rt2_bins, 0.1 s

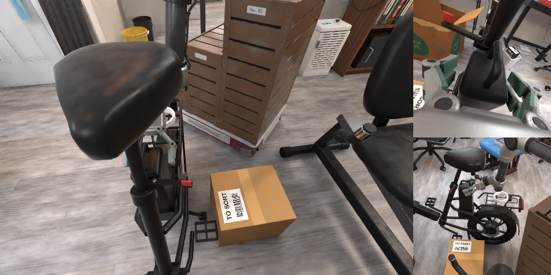R 276 -836 596, 58 -67 -47, -75 -66 2, 99. Camera 568 -971 1010, -40 53 -74, 81 59 -1

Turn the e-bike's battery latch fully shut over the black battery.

0 127 130 129 130 127 128 30
